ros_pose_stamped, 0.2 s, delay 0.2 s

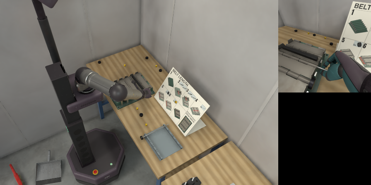R 461 -76 57, -2 48 -88, 100 3 -1, 0, tips 16 38 124, 16 55 126, 6 44 66, -10 42 59, -22 40 54. Base. Camera -173 -1131 1488, 32 57 -75, 87 -49 1
pose: {position: {x: 0.4612, y: -0.0757, z: 0.0570}, orientation: {x: -0.674, y: -0.696, z: -0.170, w: 0.181}}
gripper: {position: 0.0000}
thumb: {thumb_x: 0.0156, thumb_y: 0.0382, thumb_z: 0.1245}
index: {index_x: 0.0163, index_y: 0.0548, index_z: 0.1258}
middle: {middle_x: 0.0062, middle_y: 0.0439, middle_z: 0.0664}
ring: {ring_x: -0.0102, ring_y: 0.0421, ring_z: 0.0587}
little: {little_x: -0.0218, little_y: 0.0403, little_z: 0.0536}
base: {forward: 0.0000, left: 0.0000, turn_left: 0.000}

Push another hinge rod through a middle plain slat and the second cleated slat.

pose: {position: {x: 0.4613, y: -0.0695, z: 0.0587}, orientation: {x: -0.674, y: -0.697, z: -0.168, w: 0.176}}
gripper: {position: 0.0030}
thumb: {thumb_x: 0.0157, thumb_y: 0.0349, thumb_z: 0.1243}
index: {index_x: 0.0155, index_y: 0.0599, index_z: 0.1254}
middle: {middle_x: 0.0062, middle_y: 0.0439, middle_z: 0.0684}
ring: {ring_x: -0.0104, ring_y: 0.0414, ring_z: 0.0593}
little: {little_x: -0.0218, little_y: 0.0403, little_z: 0.0546}
